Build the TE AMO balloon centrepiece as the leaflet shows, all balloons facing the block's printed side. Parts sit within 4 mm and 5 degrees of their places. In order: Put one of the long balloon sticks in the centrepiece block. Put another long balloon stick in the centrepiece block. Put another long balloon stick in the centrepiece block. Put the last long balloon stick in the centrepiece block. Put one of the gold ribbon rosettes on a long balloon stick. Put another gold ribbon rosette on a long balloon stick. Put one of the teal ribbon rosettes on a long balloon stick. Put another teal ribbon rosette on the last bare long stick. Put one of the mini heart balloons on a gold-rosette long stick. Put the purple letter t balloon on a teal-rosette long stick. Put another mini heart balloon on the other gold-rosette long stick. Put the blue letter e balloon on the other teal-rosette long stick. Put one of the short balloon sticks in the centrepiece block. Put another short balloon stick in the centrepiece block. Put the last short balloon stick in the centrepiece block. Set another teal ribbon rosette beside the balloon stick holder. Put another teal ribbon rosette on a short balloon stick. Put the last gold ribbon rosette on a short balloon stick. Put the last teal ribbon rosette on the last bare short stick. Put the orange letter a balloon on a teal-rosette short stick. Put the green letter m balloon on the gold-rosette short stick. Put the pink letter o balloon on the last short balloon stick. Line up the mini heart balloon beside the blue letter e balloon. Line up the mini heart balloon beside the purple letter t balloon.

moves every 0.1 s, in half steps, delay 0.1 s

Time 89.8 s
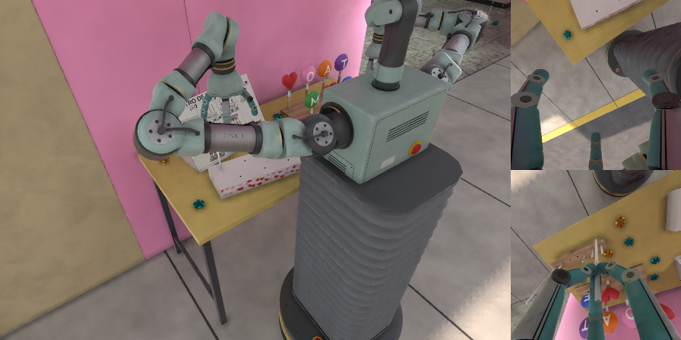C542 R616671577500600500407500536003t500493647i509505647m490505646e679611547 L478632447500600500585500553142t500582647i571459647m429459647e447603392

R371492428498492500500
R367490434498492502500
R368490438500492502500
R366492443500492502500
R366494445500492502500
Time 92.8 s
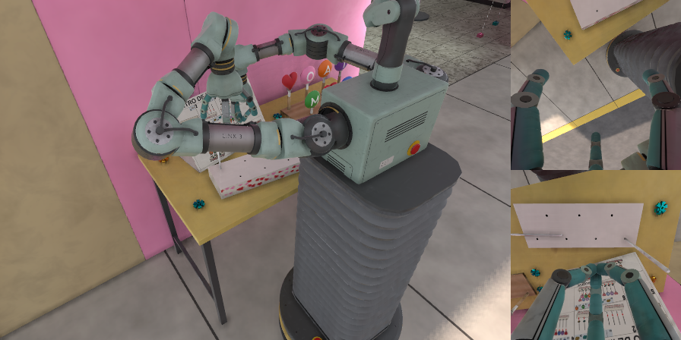C542 R481682528500600499401500510000t500494646i507504646m492505646e552614534 L477632447500600500585500553142t500582647i571459647m429459647e447603392

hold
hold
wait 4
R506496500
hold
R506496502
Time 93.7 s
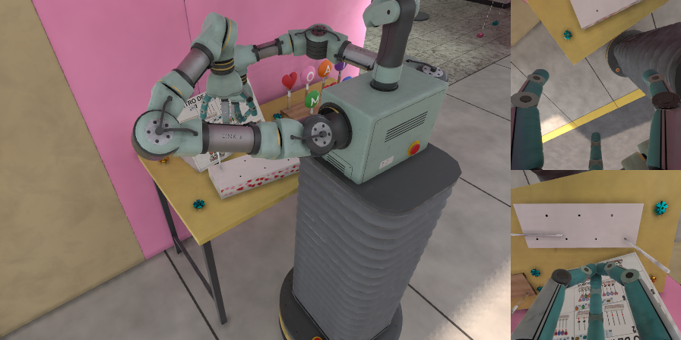C542 R482682528500600499401500510000t500494646i507504646m492505646e552614534 L477632447500600500585500553142t500582647i571459647m429459647e447603392

hold
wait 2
Ri497498498m502498499
Rt500491503i506503502m494504503
Rt500470508i524513507m480511507
Rt500441505i547527506m457525507
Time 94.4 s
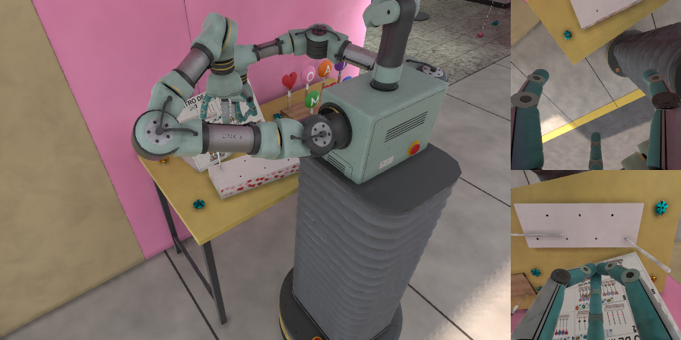C542 R482682528500600499401500510016t500483650i513508649m486508649e552613534 L477632447500600500585500553142t500582647i571459647m429459647e447603392

Rt500439499i550529502m445532499
Rt500462496i543525494m457525495
Rt500480494m474515492
Rt500489496
Rm495503498
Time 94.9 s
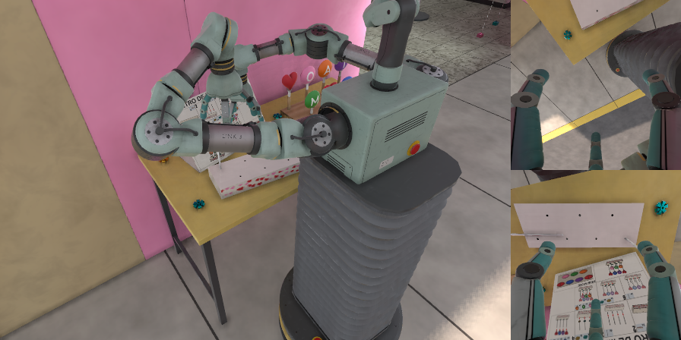C542 R482682528500600499401500510139t500424649i568539648m432539648e552613534 L477632447500600500585500553142t500582647i571459647m429459647e447603392

Ri502501499
hold
R508500499
R520506505500506500500
R535516512500516500500t500502500i499500500m501499500
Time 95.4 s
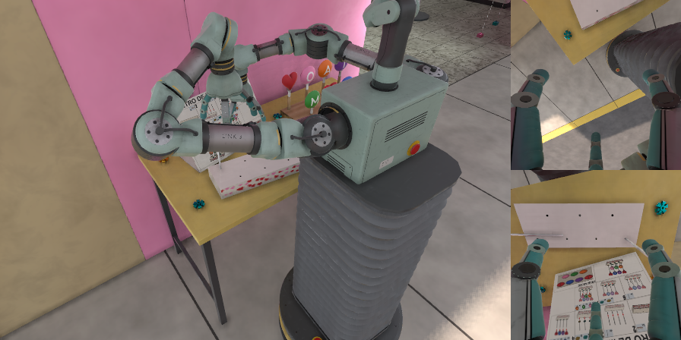C542 R482682528500600499401500511142t500417647i571541647m429541647e552613534 L477632447500600500585500553142t500582647i571459647m429459647e447603392

R556526522500528500500t500507502i493496503m508495503
R572534529500538502500t500504500i498499500m503498500
R582540533500544500500t500510499i492495499m508495499
R584544535500546500500t500509499i494496498m507496498
R584546533500546500500t500509500i493496499m508496499
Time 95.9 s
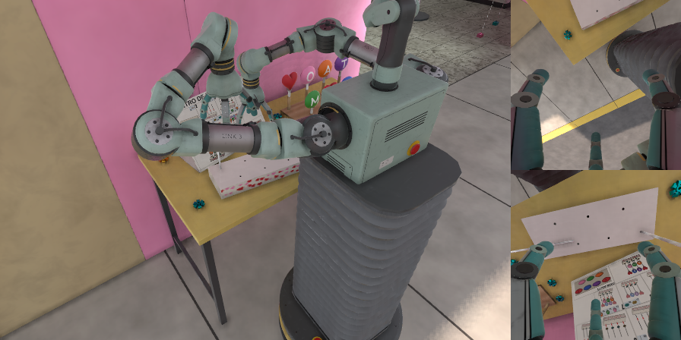C542 R494688533500600500405500532130t500427647i563537648m437536647e561612543 L477632447500600500585500553142t500582647i571459647m429459647e447603392

R584548533500546500500t500507499i491495499m509495499
R586550532500546500500t500506500i490494500m510494500
R588550532500546500500t500506500i490494500m510494500
R590548532500546500500t500506500i490494500m511494500
R588548532500546500500t500507500i490494500m511494500
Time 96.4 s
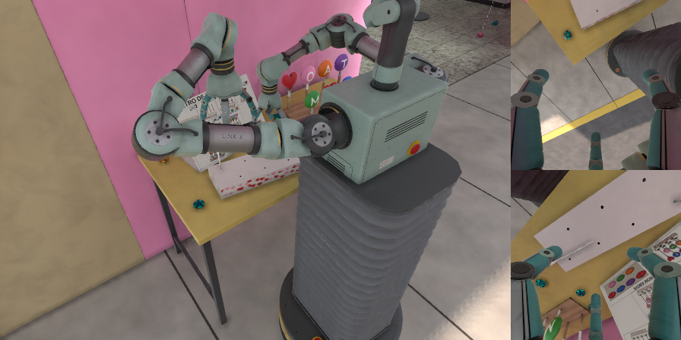C542 R511699540499600500421499561102t500438647i550529647m451528647e573613553 L477632447500600500585500553142t500582647i571459647m429459647e447603392

R588548534500546500500t500507500i490494500m511494499
R586548534500546500500t500508500i490494496m510494495
R586546532500546500500t500509500i490494492m510494491
R582544531498544500500t500509500i489494488m511493488
R572538527498538500500t500511496i489494489m510494490
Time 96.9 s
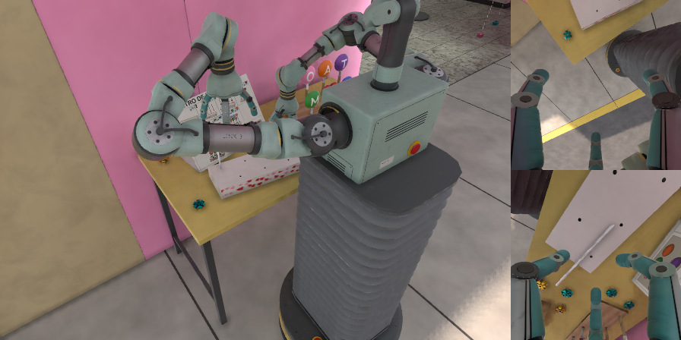C542 R528709546499600500445499583068t500450647i534519641m467519640e586614560 L477632447500600500585500553142t500582647i571459647m429459647e447603392

R560530522500530500500t500512491i490494493m509495494
R539520513500520500500t500512488i491495497m509495498
Rt500512490i495497500m505498500
Rt500510494i496497500m504498500
Rt500507497i496498500m503498500
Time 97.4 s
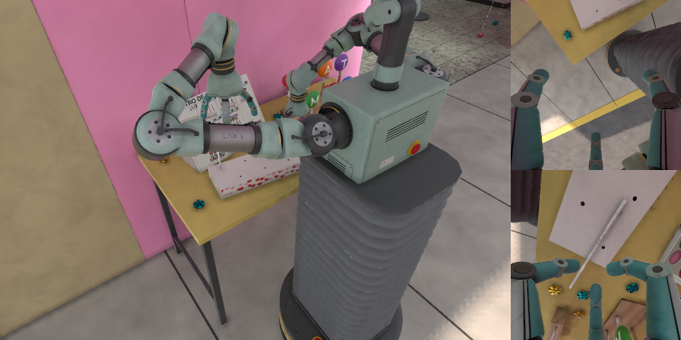C542 R537714550499600500460500592035t500470633i521512633m480512633e594616564 L477632447500600500585500553142t500582647i571459647m429459647e447603392

Rt500505499
Rt500505500
Rt500505500
Rt500503499i498499499m502499499
Rt500503500i499500500m501500500
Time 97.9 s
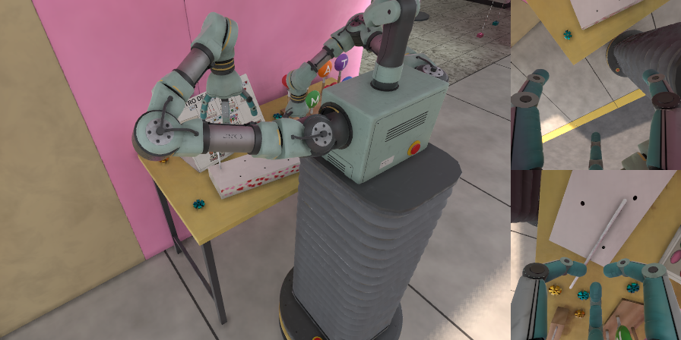C542 R537714550499600500460500592026t500478633i518510633m482510633e594616564 L477632447500600500585500553142t500582647i571459647m429459647e447603392

Rt500503499i495497498m505498498
Rt500506497i491495495m509495495
Rt500501500i501500500m499500500
Ri504502502m496502502
hold
hold
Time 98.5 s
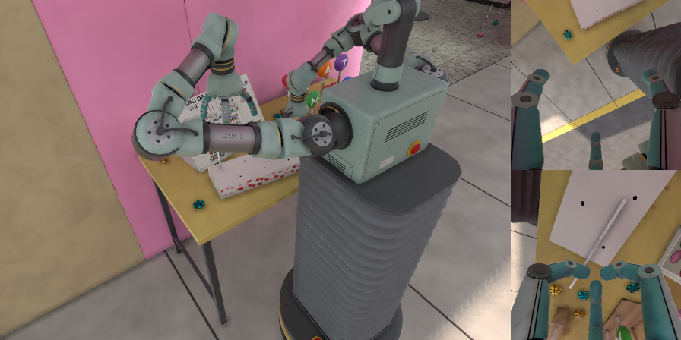C542 R537714550499600500460500592021t500481632i515509632m484509632e594616564 L477632447500600500585500553142t500582647i571459647m429459647e447603392

R504518498
R504538496500502500500
R506552498
R506554500e498562504
R504548500e502556504
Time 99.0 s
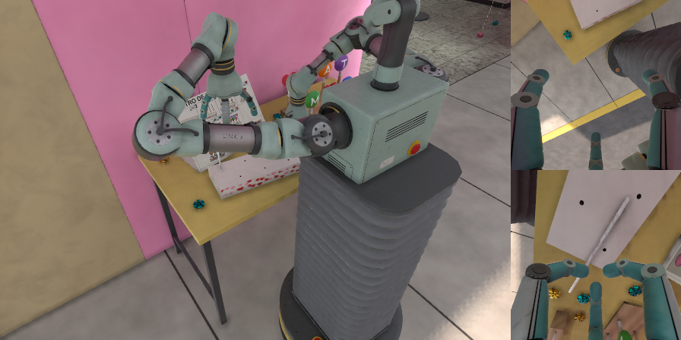C542 R537719550500600500461500592023t500481632i517510633m483510633e593620564 L477632447500600500585500553142t500582647i571459647m429459647e447603392

R504540500500502500500e500550504
R504534500
R502530498
R502530498
R502530500
